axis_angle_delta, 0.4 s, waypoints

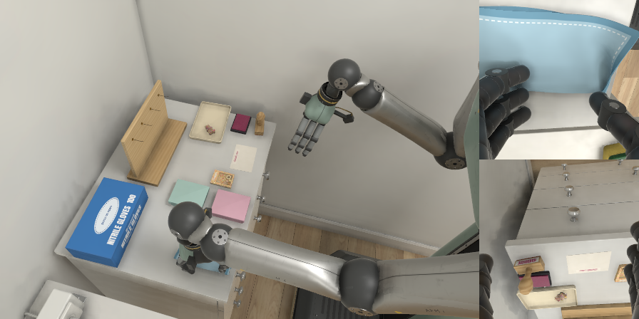R 419 -260 927, 25 0 -97, 0 100 0, 126, tips 0 -75 145, 23 74 147, 0 74 147, -23 74 147. L 580 174 832, -14 0 -99, -99 1 14, 58, tips 0 39 145, 23 -36 147, 0 -37 146, -23 -35 147. Camera 452 456 1714, 12 -57 -81, -97 -26 4

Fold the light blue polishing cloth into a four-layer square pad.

right position: 0.0 0.0 0.0
left position: -0.3 0.1 -1.4; rotation: -0.01 -1.00 -0.01 4.5; gripper: 4.4; thumb: 0.0 -0.9 -0.1; index: 0.0 0.6 0.0; middle: 0.0 0.6 0.0; ring: 0.0 0.6 0.0
